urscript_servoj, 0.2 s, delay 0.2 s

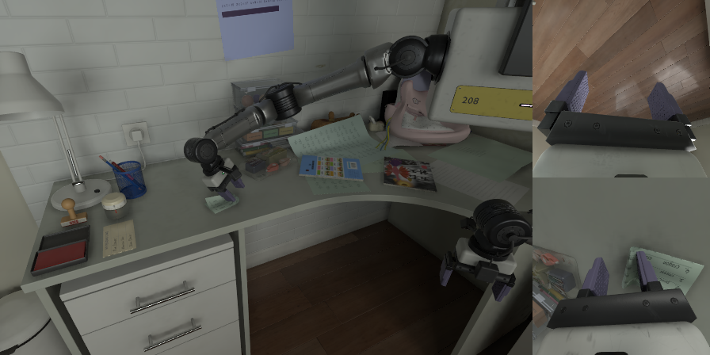R joints 5 67 -9 64 85 -104 80, 313 -650 780, -32 38 -87, 91 -11 -39, 45. L joints 42 16 -76 103 44 -97 78, 380 -8 732, 0 0 -100, 0 100 0, 94. Torso joints 302. Camera 978 -250 1263, -80 -35 -49, -40 92 0
servoj([0.0895, 1.1671, -0.1580, 1.1224, 1.4811, -1.8100, 1.4035]) # right
rq_move(132) # right
servoj([0.7243, 0.2766, -1.3290, 1.7895, 0.7715, -1.6884, 1.3596]) # left
rq_move(0) # left
set_torso([0.302])

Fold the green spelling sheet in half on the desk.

servoj([0.1550, 1.1752, -0.2674, 1.1435, 1.3728, -1.8540, 1.1390]) # right
rq_move(131) # right
servoj([0.7238, 0.2790, -1.3287, 1.7935, 0.7725, -1.6904, 1.3607]) # left
